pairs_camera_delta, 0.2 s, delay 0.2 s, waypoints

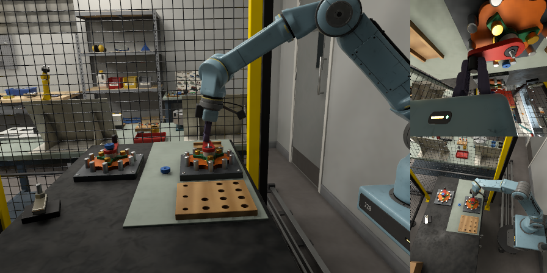R 3 2 885, -15 95 26, 6 27 -96, 15. Base. Camera 318, -3 -96 -27

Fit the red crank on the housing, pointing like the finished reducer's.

position x=+0 y=+0 z=+0 rotation rx=+0.0 ry=-0.4 rz=-0.1 grip=+14 | base forward=+0 left=+0 turn_left=+0.0
